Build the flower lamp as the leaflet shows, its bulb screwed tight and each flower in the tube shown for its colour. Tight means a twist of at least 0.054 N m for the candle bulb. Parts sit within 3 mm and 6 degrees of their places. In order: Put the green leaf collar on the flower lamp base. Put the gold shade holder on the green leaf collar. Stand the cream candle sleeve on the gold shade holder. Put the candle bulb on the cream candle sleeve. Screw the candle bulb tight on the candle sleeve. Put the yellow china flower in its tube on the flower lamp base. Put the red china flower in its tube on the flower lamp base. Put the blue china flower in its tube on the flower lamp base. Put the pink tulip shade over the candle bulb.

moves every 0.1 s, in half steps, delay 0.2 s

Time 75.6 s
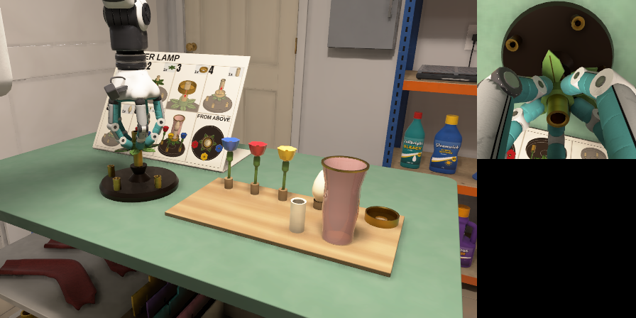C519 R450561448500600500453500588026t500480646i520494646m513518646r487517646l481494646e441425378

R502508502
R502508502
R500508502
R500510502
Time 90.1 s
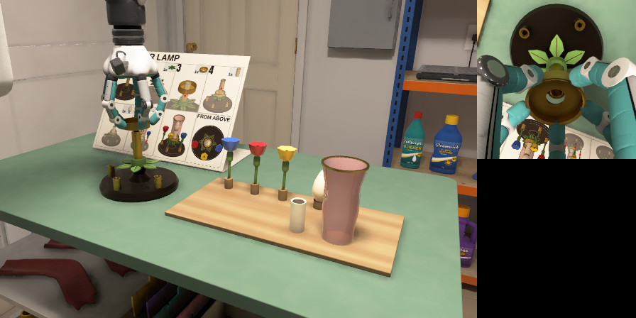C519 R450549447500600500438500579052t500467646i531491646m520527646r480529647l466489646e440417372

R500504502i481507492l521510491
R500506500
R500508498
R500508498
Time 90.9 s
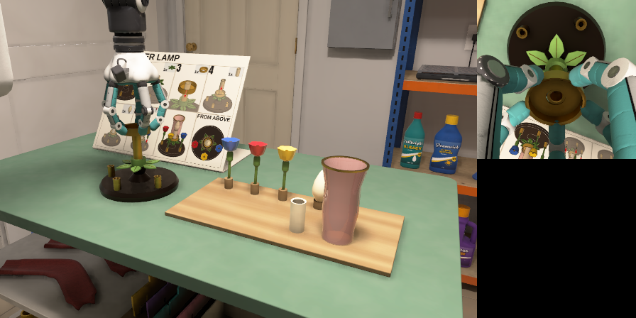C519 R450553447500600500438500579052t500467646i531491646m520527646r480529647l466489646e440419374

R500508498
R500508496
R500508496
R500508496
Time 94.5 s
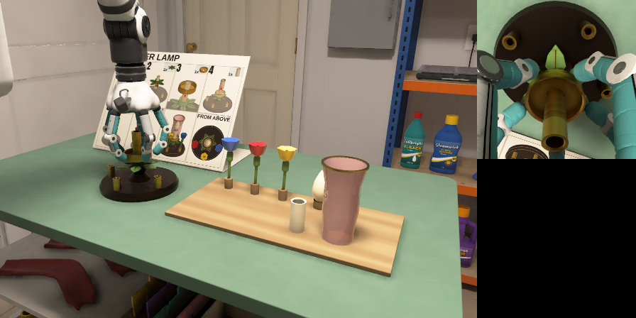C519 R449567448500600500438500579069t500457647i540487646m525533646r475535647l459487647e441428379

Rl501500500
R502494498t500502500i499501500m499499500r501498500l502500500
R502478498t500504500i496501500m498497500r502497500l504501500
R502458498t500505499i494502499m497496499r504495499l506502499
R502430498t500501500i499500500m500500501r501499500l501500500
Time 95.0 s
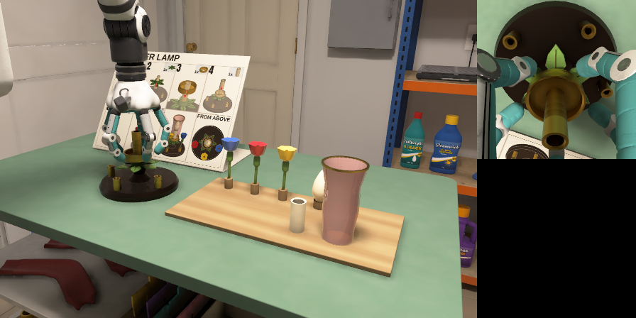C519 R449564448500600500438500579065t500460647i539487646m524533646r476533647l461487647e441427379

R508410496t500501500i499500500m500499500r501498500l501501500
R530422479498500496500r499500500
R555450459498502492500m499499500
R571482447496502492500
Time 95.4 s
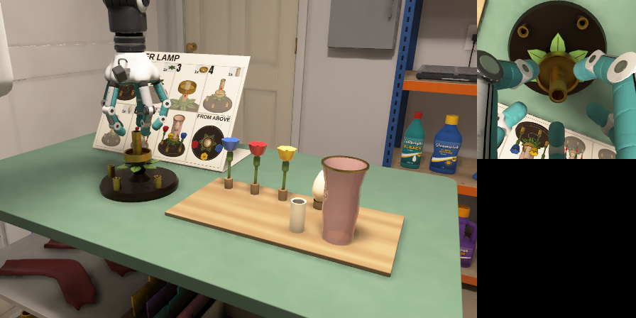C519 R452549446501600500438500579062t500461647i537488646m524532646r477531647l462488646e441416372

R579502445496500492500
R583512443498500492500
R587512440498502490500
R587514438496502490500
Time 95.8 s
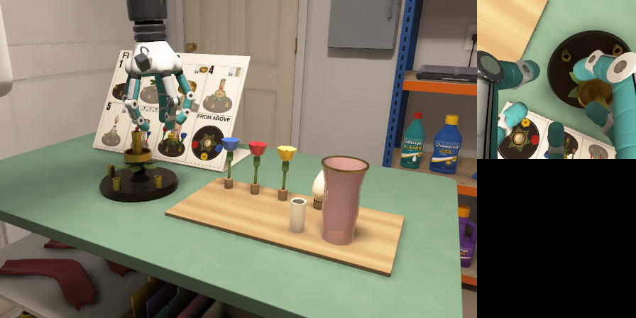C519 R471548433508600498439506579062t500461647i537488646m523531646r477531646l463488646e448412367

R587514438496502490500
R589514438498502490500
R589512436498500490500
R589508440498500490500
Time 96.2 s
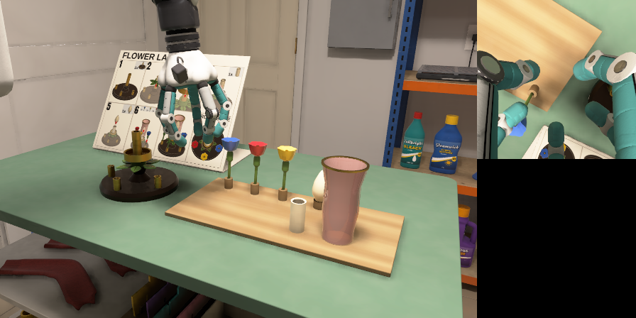C519 R488552422514599496441511580062t500461647i537488646m523531646r477531646l463488646e456411364

R589506444498502490500
R587506442496502490500
R587510442496502490500
R583514447498502490500
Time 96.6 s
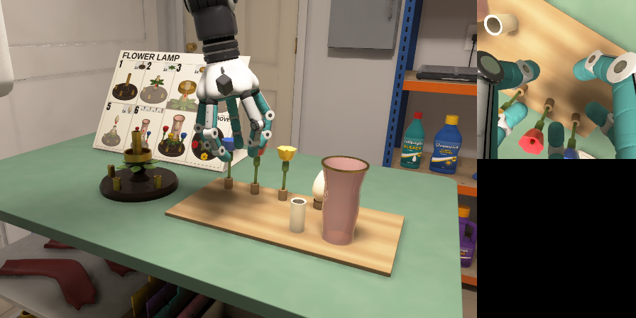C519 R510554408521598493443518580062t500461647i537488646m523531646r477531646l463488646e465411359

R573520453498502492500
R547530469498502494500
R524534486
R508522496r501500500
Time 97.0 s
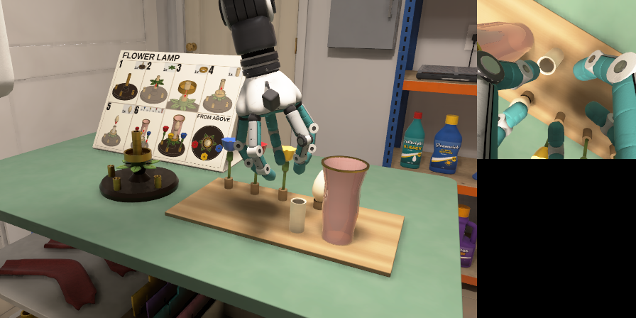C519 R524560399525596492445521581062t500461647i537488646m523531646r477531646l463488646e473414358

R502506498500500498500
hold
R498498498
hold
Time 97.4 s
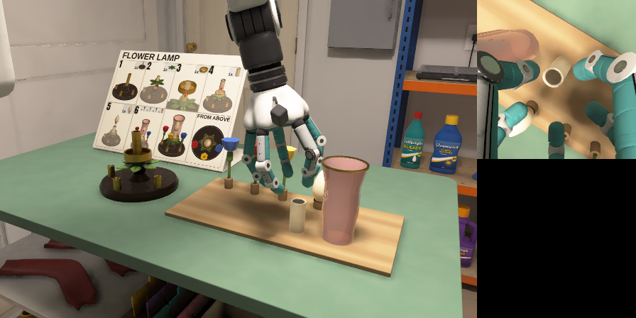C519 R525562399526596491445522581062t500461647i537488646m523531646r477531646l463488646e474417359

hold
hold
R498498500
hold
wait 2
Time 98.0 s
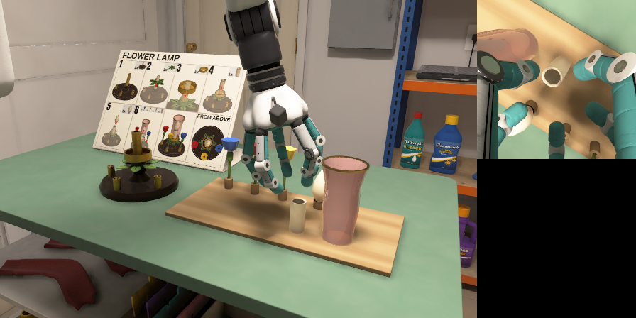C519 R524562400526596491445522581061t500461647i537488646m523531646r477531646l463488646e474417359

R502506496t500503500i497501500m498497500r502497500l503501500
R506516492t500505500i494502500m496495500r504495500l506502500
R508522490t500505500i491503500m497496500r503496500l509503500
R510526490t500505500i496502500m497496500r503496500l504501500
R512534492t500505500i496502500m497496500r503496500l505501500
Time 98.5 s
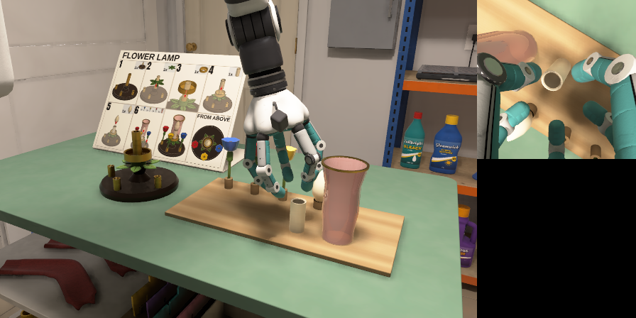C519 R525565399526596491445522581053t500466647i532489646m520528647r480528646l467490646e476419360

R514538492t500501499m499498499r501498499l502500499
R510536494t500506498i490503497m494492497r505492497l510503497
R504528496t500502500i498500500m499499500r501498500l502500500
R500514498t500504499i495502498m497495498r503495498l505502498
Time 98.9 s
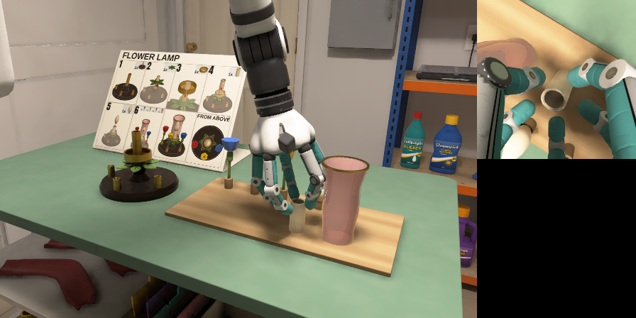C519 R528574397526596491445522581040t500471645i525492645m516522645r484522645l474492645e479425361

Rt500498502i503499502m502502502r498502502l497499502
R500498498t500499501r499502501
hold
Rt500502500i499500501m500500501r500500501l500500501
Rt500505500i495502500m497496500r502497501l504501500
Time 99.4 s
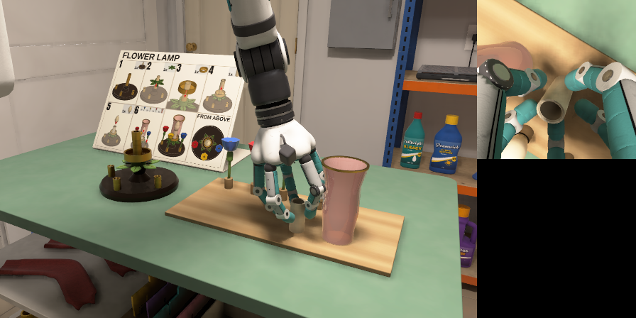C519 R528575397526596491445522581042t500471647i527491647m517523647r483523646l473491647e480426362

Rt500505500l505502500
Rt500505500i494502500m496495500r503496500l506502500
Rt500505500i494502500m496496500r504495500l505502500
Rt500505500i494502500m497496500r504495500l506502500
Rt500505500i494502500m496495500r504495500l506502500
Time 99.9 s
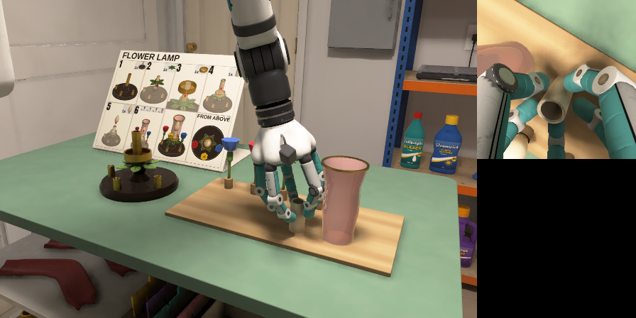C519 R528575397526596491445522581030t500478647i521493647m513518647r486519647l479493647e480426362

Rt500505499i494502499m497495499r504495499l506502499
Rt500503498i494502497m497495497r504495497l506502497
Rt500509495i486504492m492489492r509488492l514504492
Rt500515491i478507485m487482486r513482486l521507486
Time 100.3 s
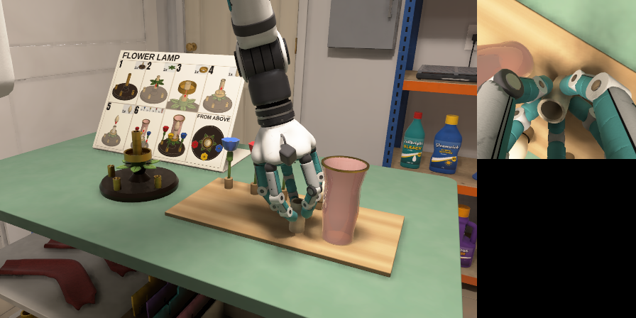C519 R528575397526596491445522581023t500481647i517495648m512516648r488516648l481494648e480426362

Rt500516491i477508484m486482486r514481485l522507485
hold
Rt500514492l521506487
hold
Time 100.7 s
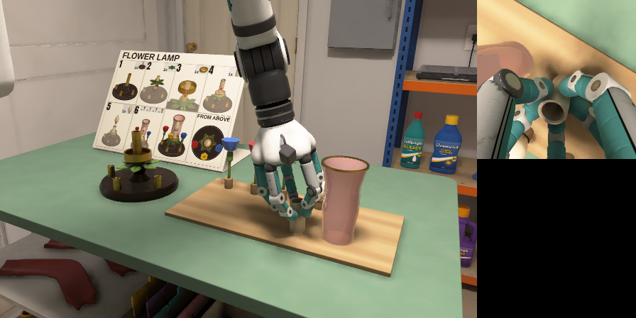C519 R528575397526596491445522581021t500482646i516495647m511515646r489515646l483495646e480426362

hold
R500488496
R500476494
R500470496
R500470498
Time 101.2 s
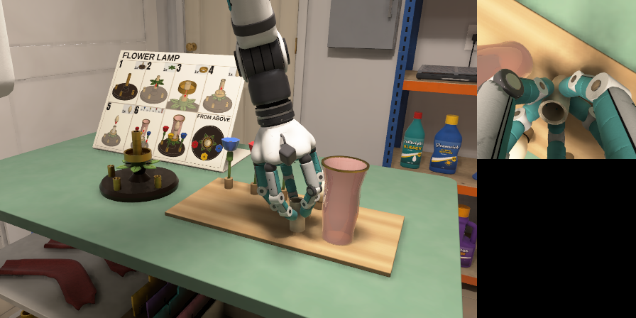C519 R528573397526596491445522581021t500482646i516495647m511515646r489515646l483495646e479424361

R490464502
R474460508
R450460525
R431464539i478507485m485483486l521505487
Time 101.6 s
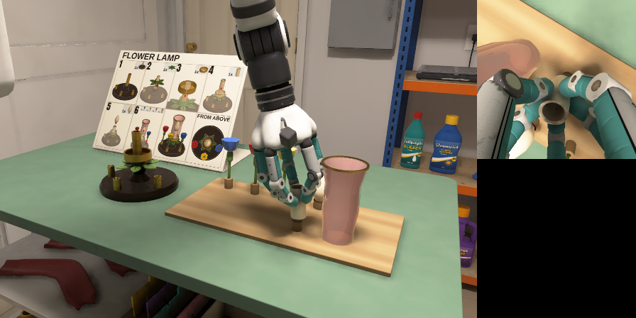C519 R527566397526596492445522581020t500482646i516495647m511514646r489515646l483495646e476419359

R421466551
R415470557498498502500
R411470560498498504500
R411470560r514483487
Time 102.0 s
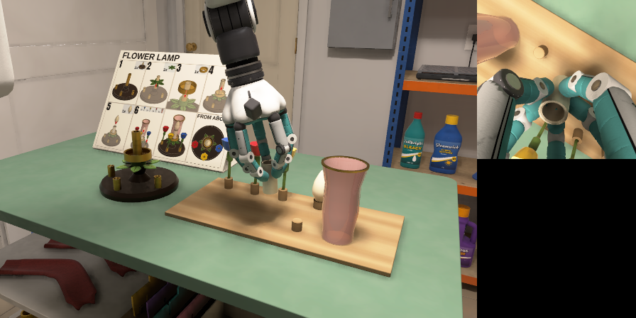C519 R509558409526596491444522580020t500482646i516495646m511515646r489515646l483494646e465414363

R411470556500498504500
R413470552
R415466551500500504500
R415464551
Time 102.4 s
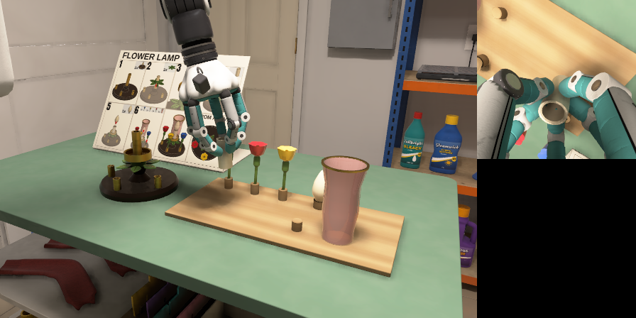C519 R492552420524597491443522579020t500482646i516495646m511515646r489515646l483494646e453412366

R415466549498498504500
R415468549
R415468551500498504500
R417468553
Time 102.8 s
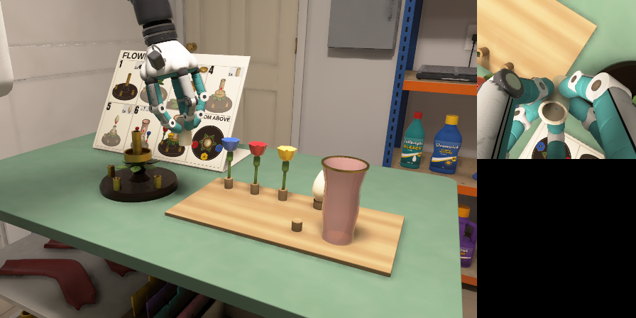C519 R470544433523597490442522579020t500482646i516495646m511515646r489515646l483494646e443412368

R419474553498498502500
R427482549
R451504533500500502500i477506485m485484487r515483486
R476524514
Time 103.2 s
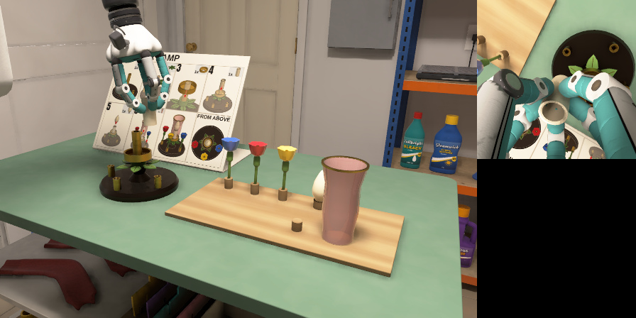C519 R452539445522597489441522578020t500482646i516495646m511515646r489515646l483494646e435415372

R494522502
hold
hold
hold
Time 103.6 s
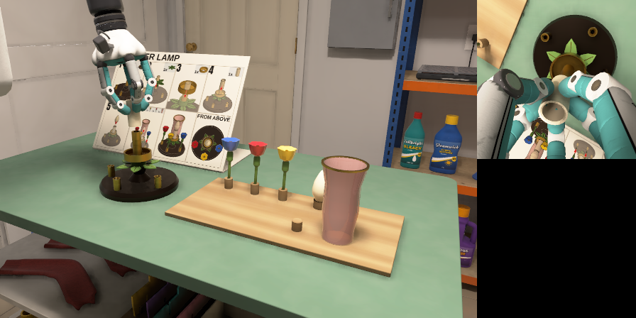C519 R449543447521597489441521578020t500482646i516495646m511515646r489515646l483494646e433418374

R502498498
hold
R504500498504500504500
R506502498508500508500
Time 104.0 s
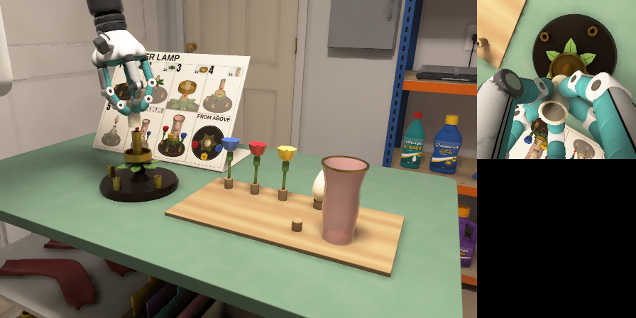C519 R449543447521597489441521578020t500482646i516495646m511515646r489515646l483494646e433418374

R508504498508500508500
R506506498
R502508498
R500510498
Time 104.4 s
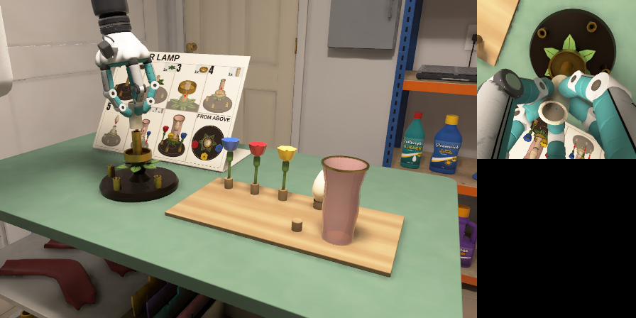C519 R450544448517598494440515579020t500482646i516495646m511515646r489515646l483494646e435417373

R500510498
R502510498r516484486l521505487
R502510498
R502510498
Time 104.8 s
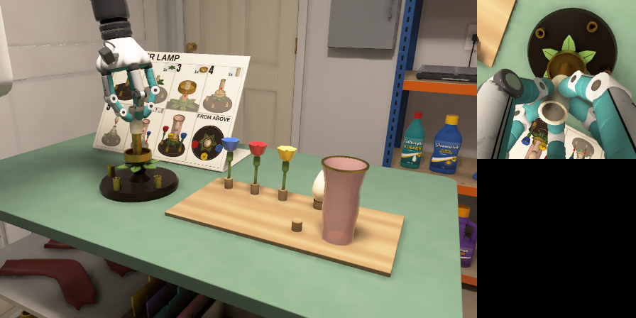C519 R450547448517598494440515579020t500482646i516495646m511515646r489515646l483494646e435419374

R502510498
R502508498
R502508498
R502510498
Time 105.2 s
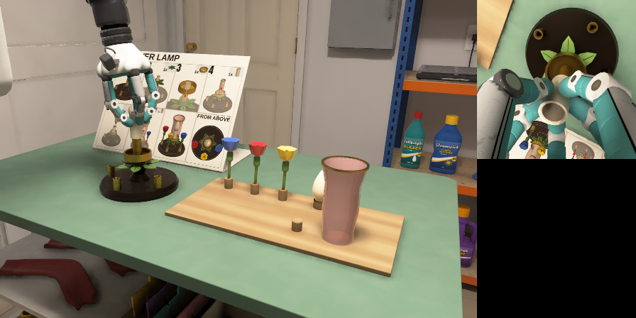C519 R450550448516598494440515579020t500482646i516495646m511515646r489515646l483494646e435420375

R504512498
R504510498
R504508498
R504510500
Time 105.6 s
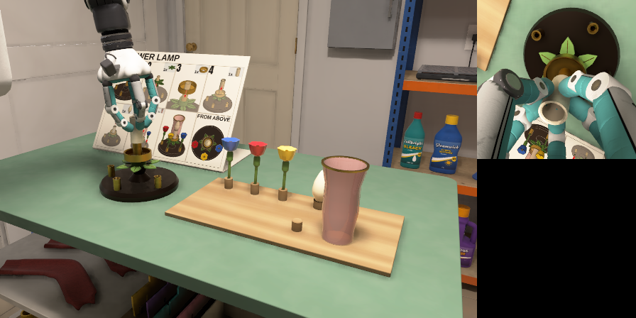C519 R450552448516598494440515579020t500482646i516495646m511515646r489515646l483494646e435422376

R504510500
R504508498
R504508498i477507485m483485486r514483487
R502510498
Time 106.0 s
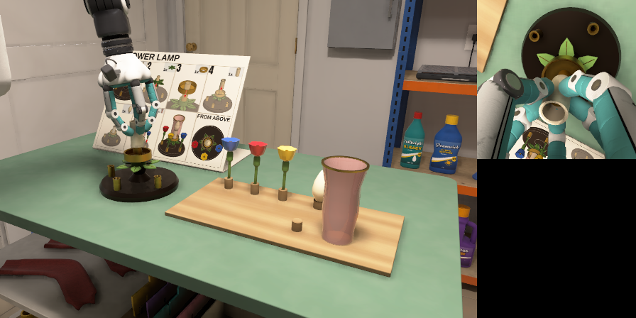C519 R450554448516598494440515579020t500482646i517495646m511515646r490515646l483495646e435423377

R502510498
R504510498
R504508498
R504510500
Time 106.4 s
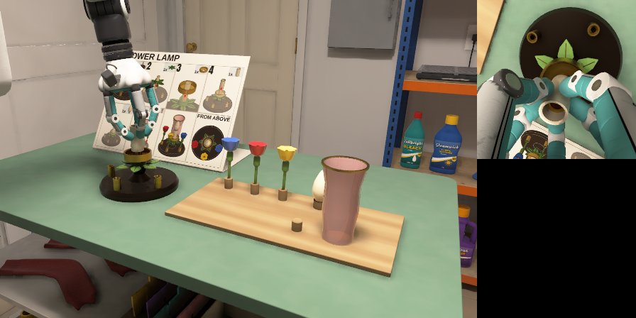C519 R450557448516598494440515579020t500482646i517495646m511515646r489515646l483494646e435425378

R504512500
R502512498
R502510498
R502510500
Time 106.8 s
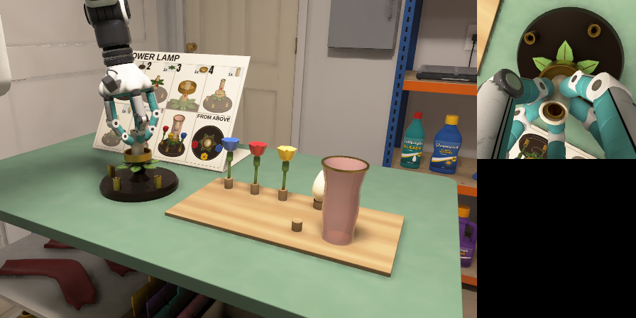C519 R450560448516598494440515579020t500482646i517495646m511515646r489515646l483494646e436426379

R502510498
R502498498
hold
Rt501514492m485484487r516484487l520506488
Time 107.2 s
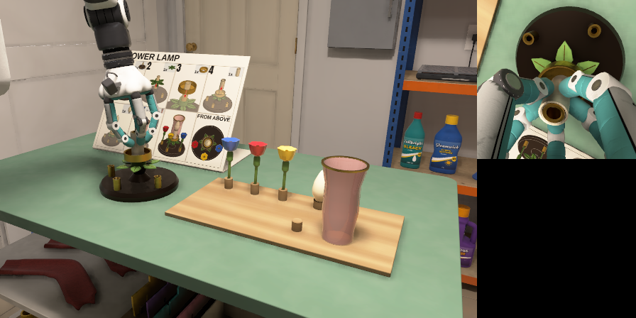C519 R450560448517598494440515579020t500482646i517495646m511515646r489515646l483494646e435427379

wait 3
Rt501512493i480505487m487486489r514486489l517505490
R502496500t500505497i491502495m494494496r506494496l508502496
Rt500499500i500500501m500501500r500500501l500500501
Ri501500500r499500500l499500500
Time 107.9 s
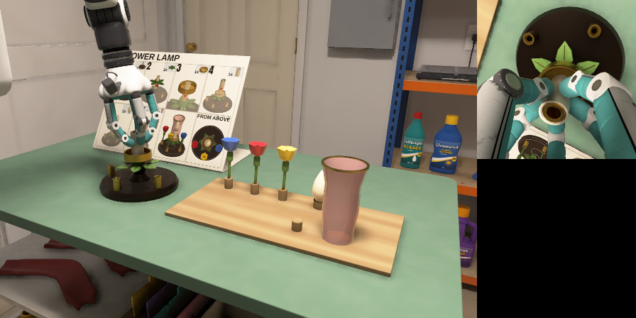C519 R450560448517598494440515579021t500482646i517495646m511515646r489515646l483494646e435426379

R502498498m500501500r499501500
Rt500500499i500500499l499500499
R502498498t500498499i501500499m500502499r499502499l498499499
Rt500493500i506498499m503505499r496505499l493498500
Rt500490500i510496499m505508499r495507500l491497500
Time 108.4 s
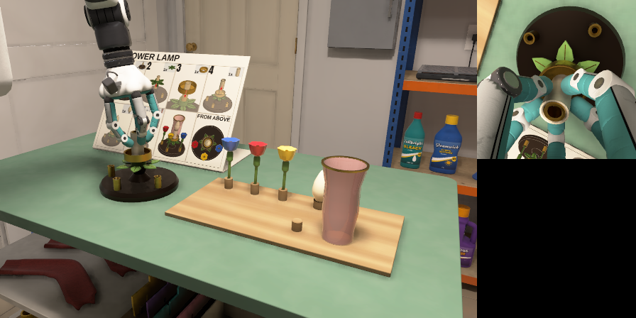C519 R450560448517598494440515579026t500479645i520494647m513517646r488517646l481493646e435426379

Rt500493501m504506501l493498501
Ri505498501
Ri501500501
Rl499500500
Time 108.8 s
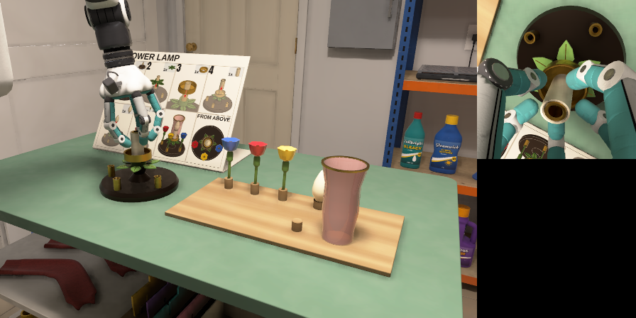C519 R450560448517598494440515579042t500471646i528491646m517524646r483523647l474491646e436426379

Ri499500500
R502498496
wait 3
R500480496t500498500i502499500m501502500r499502500l497499500
R500458496
R504432496500496500500t500498500
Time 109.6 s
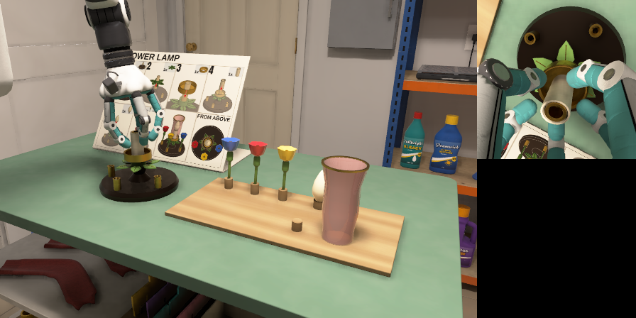C519 R450559448517598494440515579043t500471646i528491647m517524647r483523647l473491646e435425378

R514418494500492502500i501500500
R544430483502490504500
R574454473502488504500
R591478466500486504500
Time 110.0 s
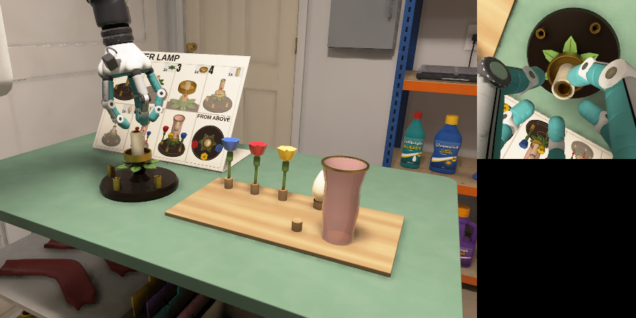C519 R452545447516599495437514576047t500469646i530490647m518526647r482525647l470490646e437415372

R597496466500486504500
R599502468500486504500
R597502470502486506500
R597504468502486506500
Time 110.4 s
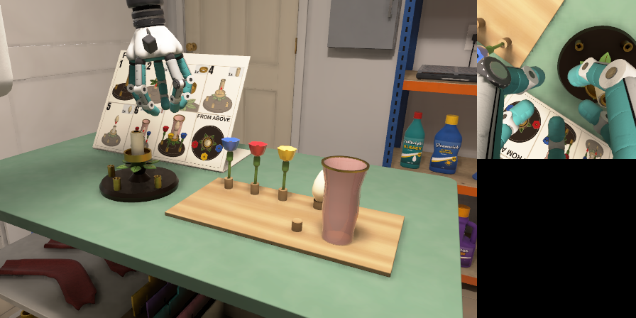C519 R472541441513599497429511570047t500469646i530490647m518526647r482525647l470490646e448412367

R601506464500486504500
R601504464500486504500
R599502464500486504500
R599504464500486504500
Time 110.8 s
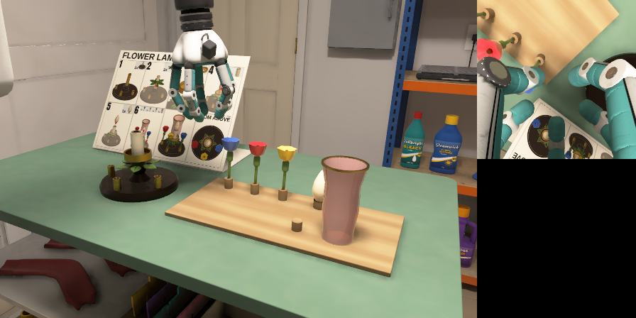C519 R493543434509600499421508561047t500469646i530490647m518526647r482525647l470490646e460413364

R601504466500486504500
R603504466500486504500
R603504464500486504500
R599510468500486504500
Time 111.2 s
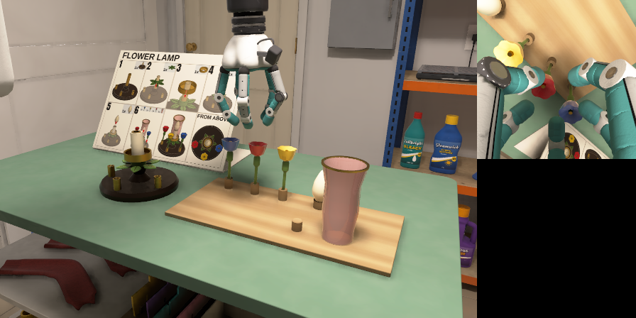C519 R515544427505600500415504552047t500469646i530490647m518526647r482525647l470490646e471416361

R594518474500486504500
R578538477500488504500
R558554477500488502500
R532554485
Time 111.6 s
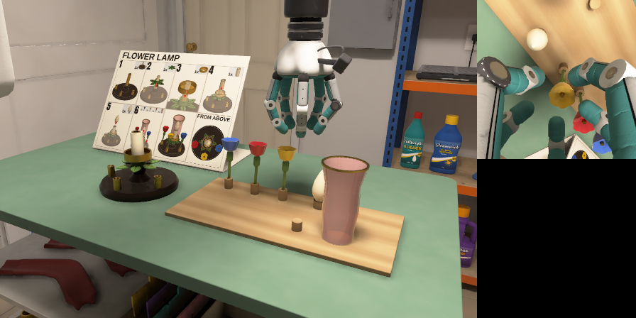C519 R538549420501600500409500542047t500469646i530490647m518526647r482525647l470490646e483426359

R512540494502496500500
R500520498
R498504498
hold
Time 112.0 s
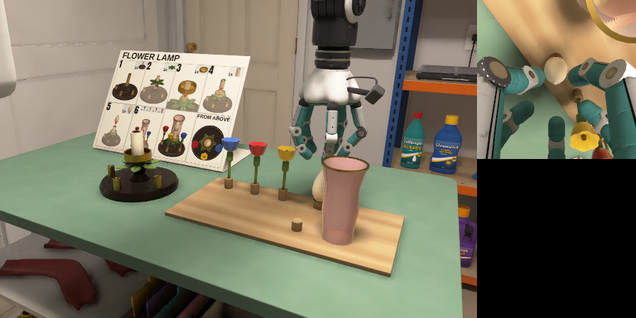C519 R543558419500600500408499538047t500469646i530490647m518526647r482525647l470490646e487433360

hold
R500498498
hold
R500510498
R500528500
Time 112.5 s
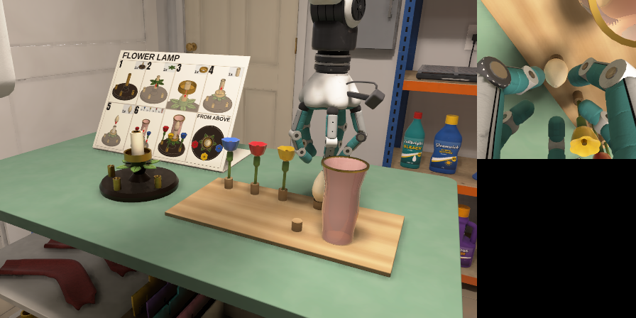C519 R543558419500600501408500538047t500469646i530490647m518526647r482525647l470490646e487433360

R500546500
R502560498
R502558496
R500544494
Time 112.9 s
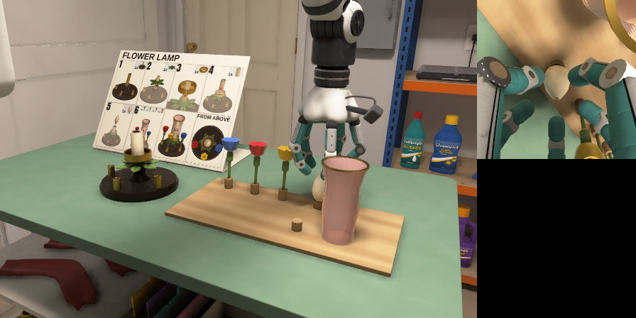C519 R543568419500600500408500538047t500469646i530490647m518526647r482525647l470490646e489440362

R500524496
R498510498
R498500498
hold
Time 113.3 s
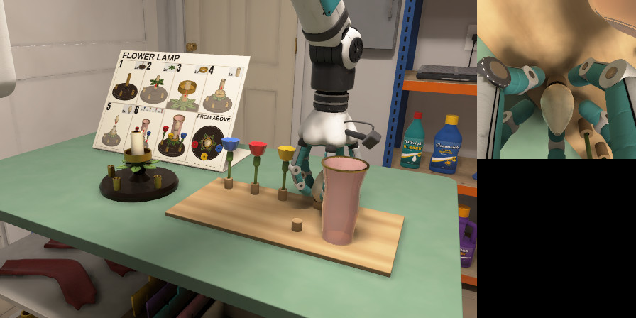C519 R543575418500600500408500538047t500469646i530490647m518526647r482525647l470490646e490444362

hold
hold
hold
R498498500
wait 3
Rt500503500i496501500m498496500r502497500l503501500
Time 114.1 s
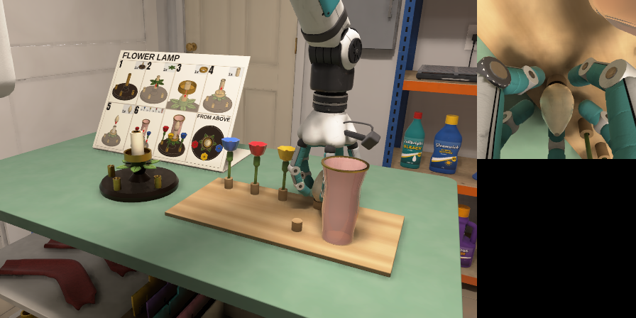C519 R543575419500600501408500538047t500469646i530490647m518526647r482525647l470490646e490444363

Rt500505500i495502500m497495500r503496500l504501500
Ri495502500r503496500l504501500
Rt500505500i495502500m497495500r503496500l505502500
Rt500505500i495502500m497495500r503496500l505502500
Rt500505500i495502500m496495500r503496500
Rt500505500i494502500m496495500r503495500l505502500
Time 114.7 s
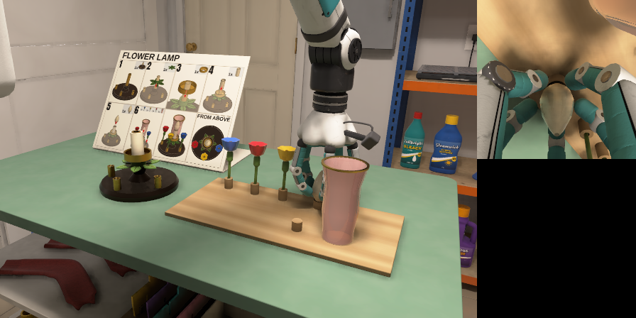C519 R543575419500600501408500538035t500475646i524492647m515520647r485521647l475492647e490444363

Rt500499500i499500499m499499499r500499499l505501500
Rt500501500i497500499m498497499r502498499l501500500
Rt500507497i490503495m493491495r507491495l508503496
Rt500513494i482506491m489484490r511485491l515505491
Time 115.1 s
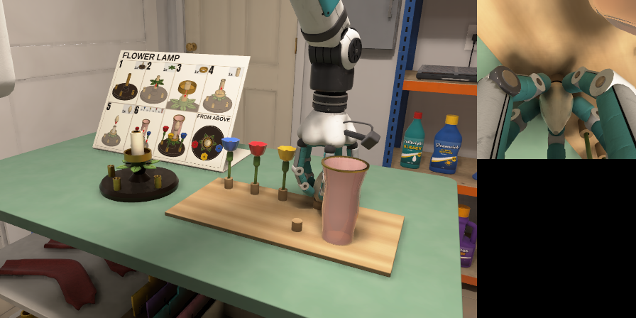C519 R543575419500600501408500538031t500476647i522493648m513518648r486519648l478493647e490444363

Rt500517491i477507487m486480486r514481487l521507487
Ri478507487
R498490498
R498476498t500515492l519507489
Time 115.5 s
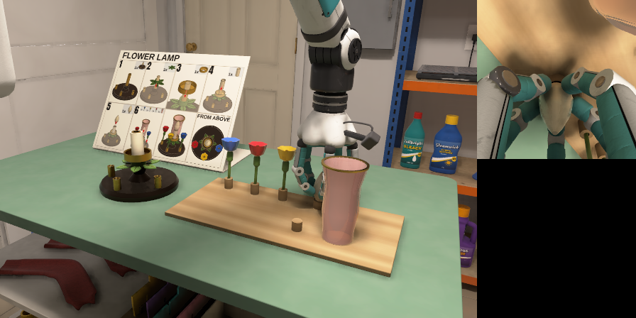C519 R543575419500600501408500538027t500478646i520494647m512517647r487518647l479493646e490444363

R498456498500496500500
R500438498500488500500
R498422500500478500500
R494410502500470500500
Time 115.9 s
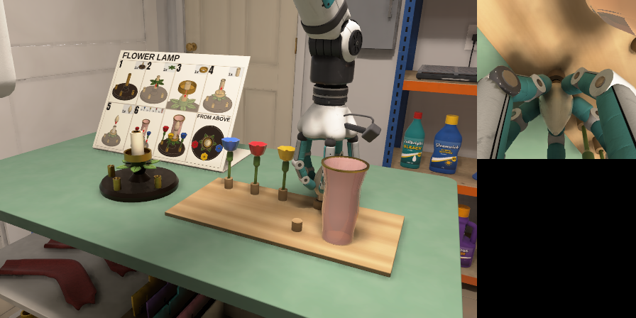C519 R543568419500600501407500536027t500478646i520494647m512517647r487518647l479493646e489438361

R480410506498466500500
R464416511498464500500
R444432515500462500500
R426452519500462500500
